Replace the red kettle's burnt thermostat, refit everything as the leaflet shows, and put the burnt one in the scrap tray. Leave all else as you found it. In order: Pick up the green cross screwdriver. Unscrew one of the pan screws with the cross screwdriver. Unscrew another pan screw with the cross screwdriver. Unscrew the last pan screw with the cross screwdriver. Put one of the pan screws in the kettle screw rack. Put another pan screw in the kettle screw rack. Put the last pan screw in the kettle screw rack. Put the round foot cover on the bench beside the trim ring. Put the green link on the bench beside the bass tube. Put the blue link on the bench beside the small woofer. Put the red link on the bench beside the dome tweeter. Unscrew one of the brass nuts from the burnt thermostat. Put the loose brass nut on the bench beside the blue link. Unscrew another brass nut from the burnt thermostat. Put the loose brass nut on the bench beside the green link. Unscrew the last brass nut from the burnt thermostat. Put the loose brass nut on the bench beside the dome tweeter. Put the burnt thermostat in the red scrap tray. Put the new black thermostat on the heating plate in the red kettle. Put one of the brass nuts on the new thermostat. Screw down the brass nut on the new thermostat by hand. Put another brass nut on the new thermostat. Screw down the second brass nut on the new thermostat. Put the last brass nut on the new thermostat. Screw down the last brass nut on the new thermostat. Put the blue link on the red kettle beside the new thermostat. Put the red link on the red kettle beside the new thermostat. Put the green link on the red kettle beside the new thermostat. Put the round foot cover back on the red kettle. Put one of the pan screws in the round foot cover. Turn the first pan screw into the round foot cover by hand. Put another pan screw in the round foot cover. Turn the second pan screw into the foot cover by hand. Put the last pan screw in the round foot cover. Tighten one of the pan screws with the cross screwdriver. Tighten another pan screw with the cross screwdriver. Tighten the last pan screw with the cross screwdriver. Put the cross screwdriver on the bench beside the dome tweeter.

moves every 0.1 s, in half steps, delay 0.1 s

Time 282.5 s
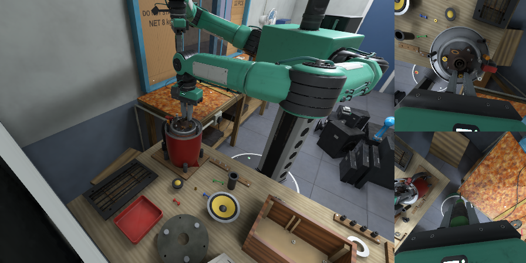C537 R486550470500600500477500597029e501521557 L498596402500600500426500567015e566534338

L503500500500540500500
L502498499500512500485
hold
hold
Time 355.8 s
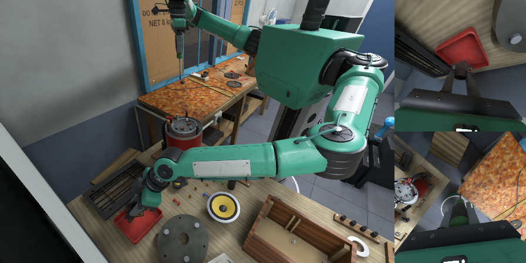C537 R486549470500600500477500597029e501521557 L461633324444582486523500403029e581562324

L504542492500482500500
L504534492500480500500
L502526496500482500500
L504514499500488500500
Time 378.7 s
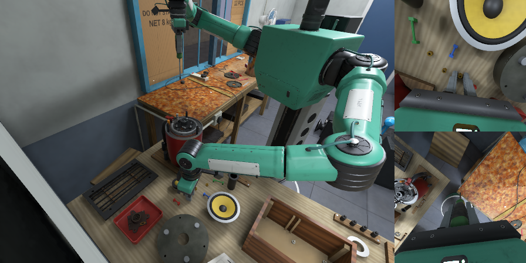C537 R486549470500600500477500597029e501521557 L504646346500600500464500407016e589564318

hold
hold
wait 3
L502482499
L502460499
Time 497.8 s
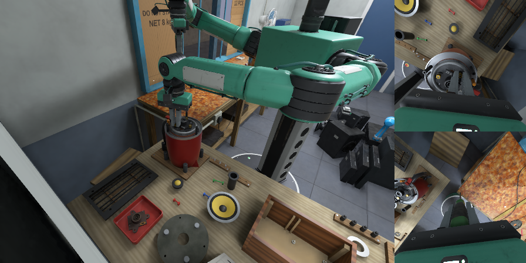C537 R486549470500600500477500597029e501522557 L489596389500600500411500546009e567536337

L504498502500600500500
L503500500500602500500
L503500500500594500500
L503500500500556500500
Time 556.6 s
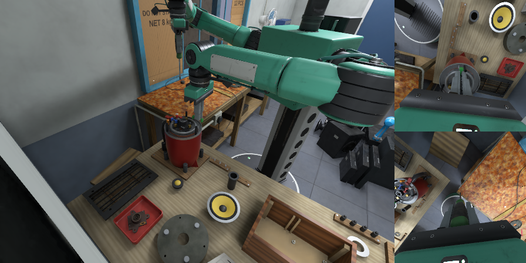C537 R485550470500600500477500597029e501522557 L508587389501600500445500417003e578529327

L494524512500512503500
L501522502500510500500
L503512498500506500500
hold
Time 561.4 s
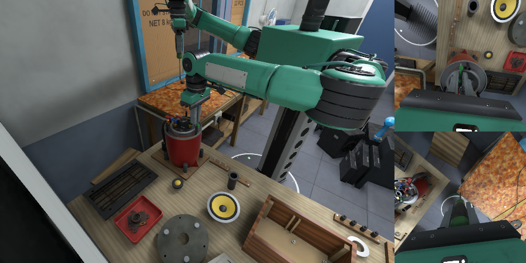C537 R486549470500600500477500597029e501522557 L507590390500600500439500421010e576531328

L498454453500496500500
L497476413500492500512
L496492393500492500500
L498498389500492500511
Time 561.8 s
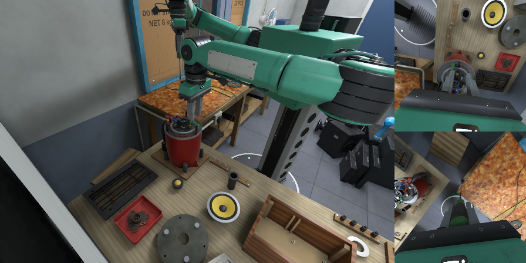C537 R486549470500600500477500597029e501522557 L506582377500600500442500419029e583529322

L501504392500490500500
L502512396500490500510
L501530402500490500500
L500548410498492501510e522522483
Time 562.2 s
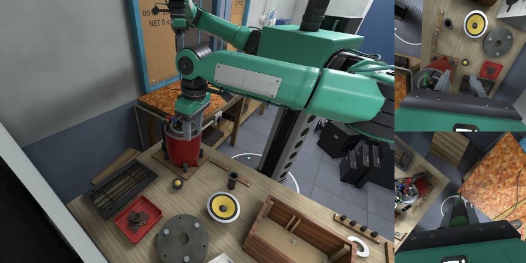C537 R486549470500600500477500597029e501522557 L505584354500600500448500415050e591533316

L500564413498492501500
L499570416500490500510
L498574417500490500500
L499576419498490501503
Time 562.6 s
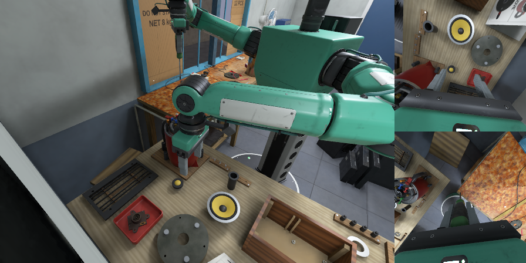C537 R486549470500600500477500597029e501522557 L504599335500600500454501411070e595540313

L501580425498490501500
L501582438498490501500
L500584459498492501500
L501582482500492500500
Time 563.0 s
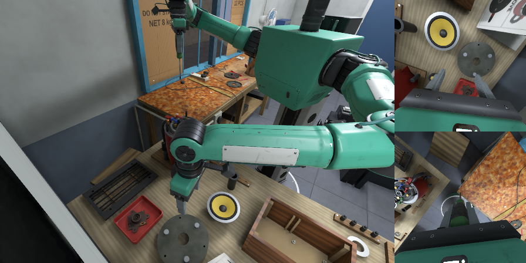C537 R486549470500600500477500597029e501522557 L504617320500600500461500408073e596549312

L502566493500490500500
L503548498498490501500
L502534499498490501500
L503526500501492502500
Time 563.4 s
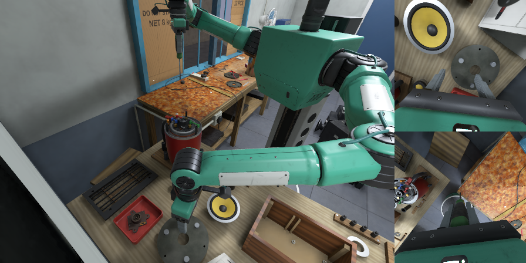C537 R486549470500600500477500597029e501522557 L504631318500600500467500406073e595555313

L503514500501496502500
L501502502498498501500
hold
L501496502500500500500
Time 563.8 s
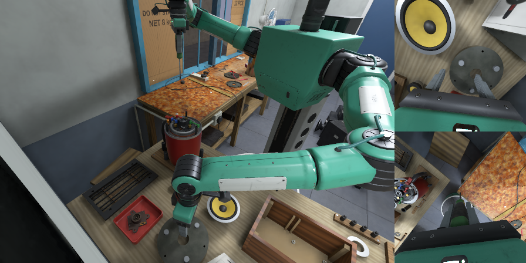C537 R486549470500600500477500597029e501522557 L504634318500600500470500405073e595556313

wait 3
L503498500
hold
hold
L502512499500498500500
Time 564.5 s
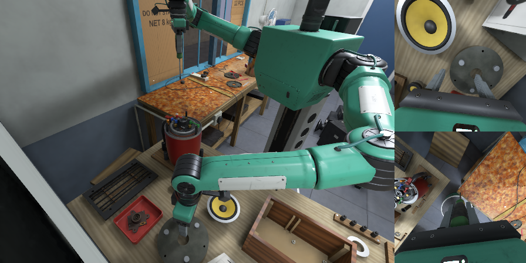C537 R486549470500600500477500597029e501522557 L504634318500600500470500405073e595556313

L503524498
L503526500
L503518500
L503508500
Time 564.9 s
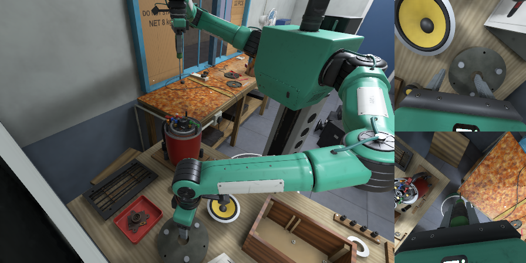C537 R486549470500600500477500597029e501522557 L504638318500600500471500404073e594559314

hold
hold
L501498502500500500460
L501498502500500500460
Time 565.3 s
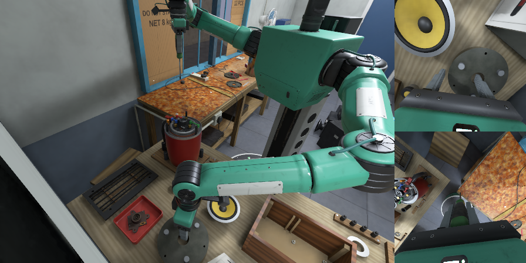C537 R486549470500600500477500597029e501522557 L504639317500600500471500404072e594559314

L501498502500500500460
L502498499500500500490
L502498499501500502490
L503498500501500502490
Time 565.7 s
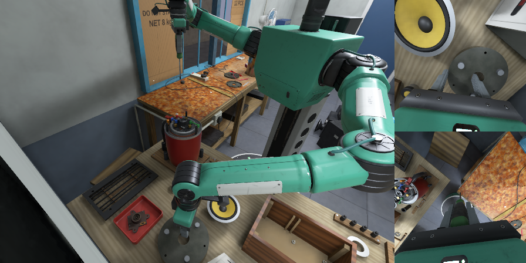C537 R486549470500600500477500597029e501522557 L504639317500600500471500404059e594559314

Le493494503
hold
hold
hold
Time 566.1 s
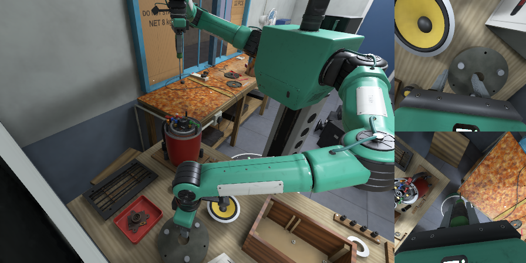C537 R486549470500600500477500597029e501522557 L504639317500600501471501404059e594558314

hold
L501480502
L502460503
L504434505
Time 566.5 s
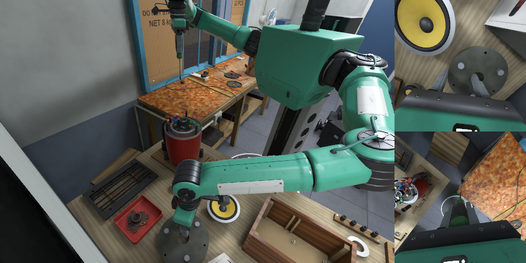C537 R486549470500600501477500597029e501522557 L504635318500600501471501404059e595556313

L503414507
L501398517499502498500
L498392527499506498500
L499394531500508500500
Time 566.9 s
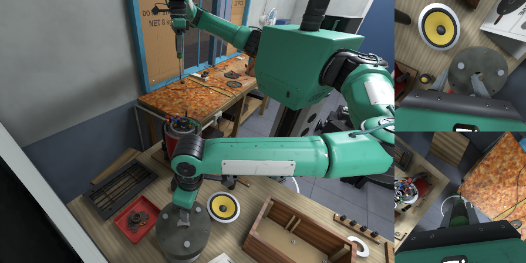C537 R486549470500600501477499597029e501522557 L504615321500600500469500405059e596546312

L501396533500508500500
L503402536500508500500
L502404542500508500500
L501404546500506500500
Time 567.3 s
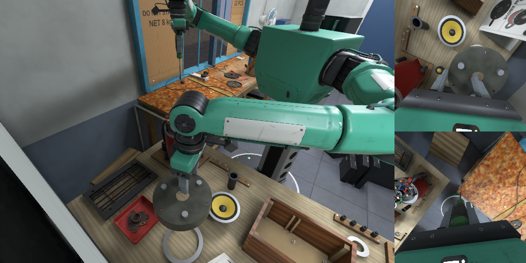C537 R486549470500600501477499597029e501522557 L504593329500600500463500407059e596537312

L502408554500506500500e484454515
L503430572500508500500
L503454590500508500500
L500478600502508499500
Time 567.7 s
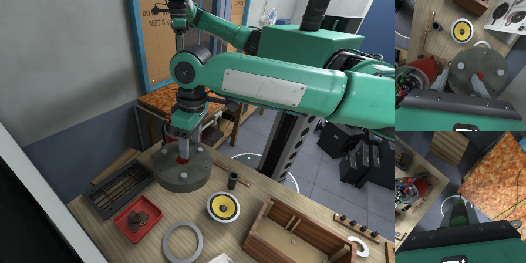C537 R486549470500600500477500597029e501522557 L504578345500600500458499409059e593529316

L500490605502508499500
L501496610500508500500
L501498610500508500500
L499500608500506500500e456490538
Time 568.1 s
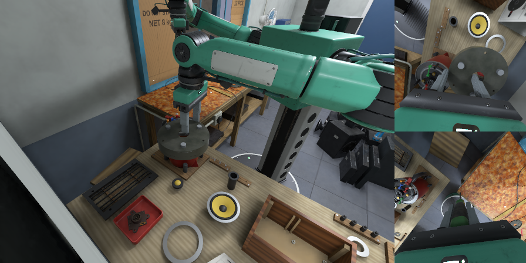C537 R486549470500600500477500597029e501522557 L503577368500600500453500412059e584527322

L498502609501506502500
L497500608501508502500
L497502602500508500500
L499506588500508500500
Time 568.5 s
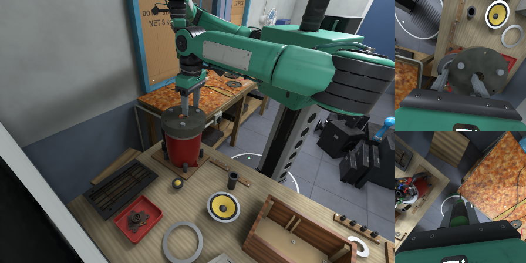C537 R486549470500600500477500597029e501522557 L502578392500600500448500414059e574525332

L501514571500508500500
L501526540501508502500
L503536513501508502500
L504536502500506500500
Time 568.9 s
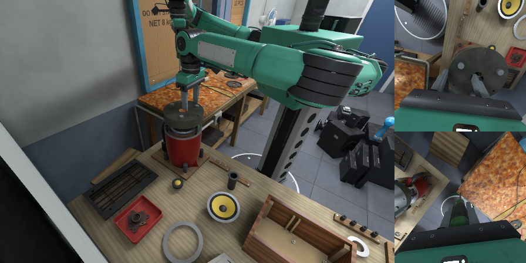C537 R486549470500600500477500597029e501522557 L502583402500600500443500418059e569528337

L503532500500506500500
L501526502501508502500
L503522500500508500500
L504512499500504500500
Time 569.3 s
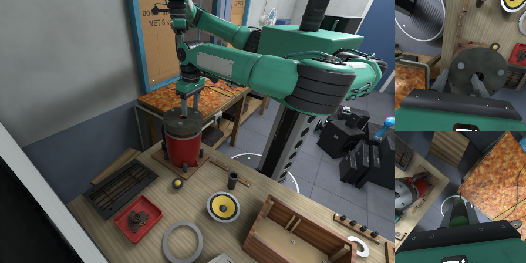C537 R486549470500600500477500597029e501522557 L502590402500600500439500421059e568532337

hold
hold
hold
hold
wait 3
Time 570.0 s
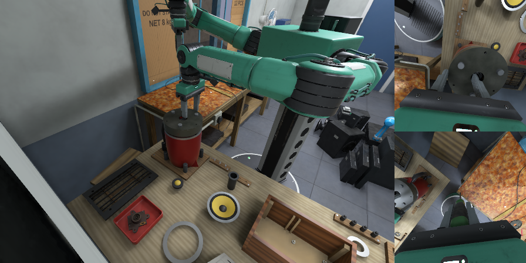C537 R486549470500600500477500597029e501522557 L502590402500600500439500421059e568532336

hold
L502500499
L502502499
L502504499
L502506499
L503504500
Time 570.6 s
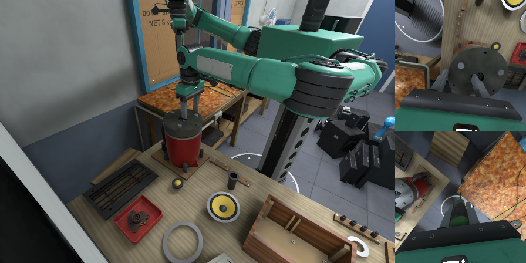C537 R486549470500600500477500597029e501522557 L502592402500600500439500421059e568533336

L503504500
hold
L504502499500502500500
L503498500500500500500
hold
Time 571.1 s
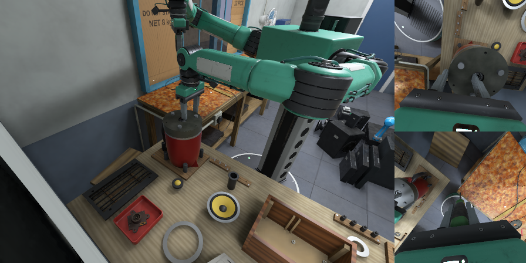C537 R486549470500600500477500597029e501522557 L502592402500600500438500421059e568533337

hold
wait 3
L503498498500502500514
L503498498500502500509
L504498499
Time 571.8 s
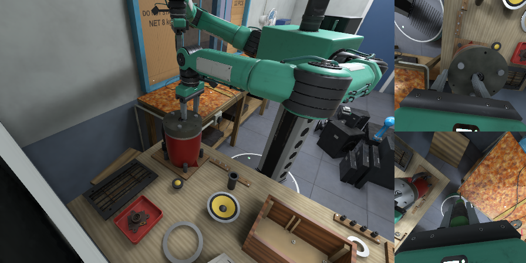C537 R486549470500600500477500597029e501522557 L502592402500600500438500422071e568533337

hold
hold
hold
L502482499
L506466498
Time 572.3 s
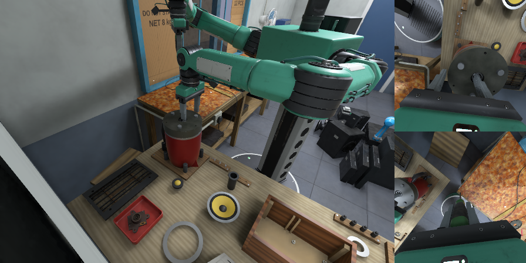C537 R486549470500600500477500597029e501522557 L502592402500600500438500422068e568532337

L522460490
L544464478500500500491
L569478465500506500500
L586492457500514500487
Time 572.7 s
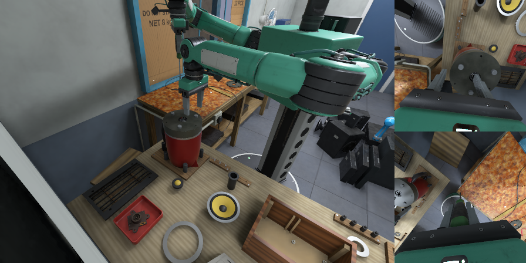C537 R486550470500600500477500597029e501522557 L508584399500600500437500422059e574529330

L592502452500518500500
L591506453500518500491
L587520459502518499500
L581538463500518497490
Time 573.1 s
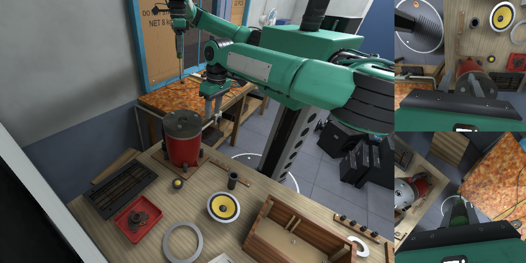C537 R486549470500600500477500597029e501522557 L527585389499600500428499431041e590531317

L563562473499518498500e543530471
L540582483500518500491e525540483
L526594487500518500500e514550489
L520598487500518500494e509554493
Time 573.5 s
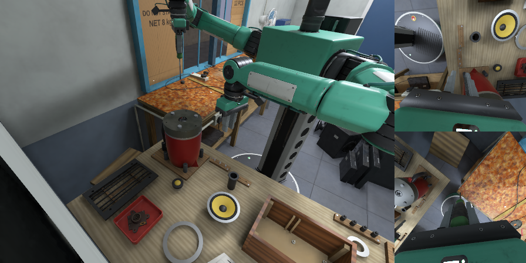C537 R486549470500600500477500597029e501523557 L538600384499600500419500441022e597539311

L516600488500518500500e507554492
L511600491500518500500e502552499
L507594497500518500500e495548504
L504584502500518500500
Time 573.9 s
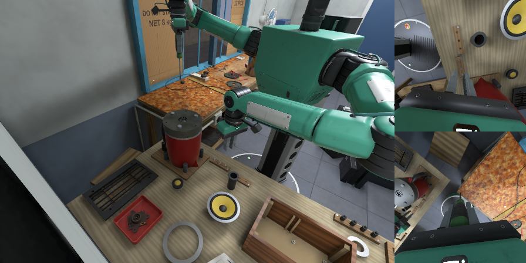C537 R486549470500600500477500597029e501522557 L541623382500600500412500453016e598551311

L501566504500518500500
L500550503500518500500
L504536502501518502500
L504524502500516503500
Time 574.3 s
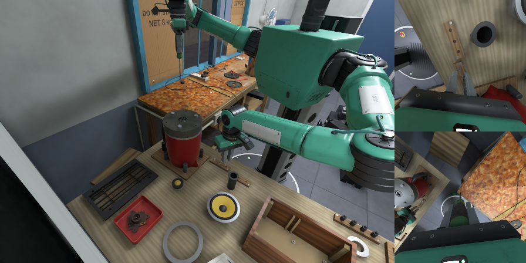C537 R486549470500600500477500597029e501522557 L541637382501600500406501466016e597557312

L503510500
L503502500500502500500
hold
hold
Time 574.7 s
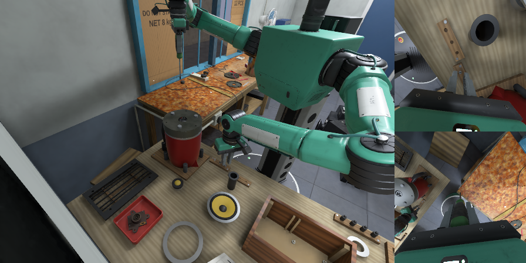C537 R486549470500600500477500597029e501522557 L541639382500600500404500471016e597558312

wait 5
L503508500
L503516500
L503518500
L504512499
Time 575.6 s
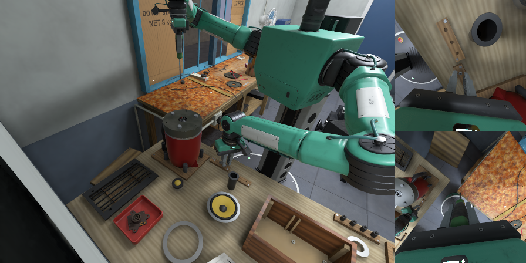C537 R486549470500600500477500597029e501522557 L541642382500600500404500471016e596559313

L504506499
hold
hold
L502498499500500500484
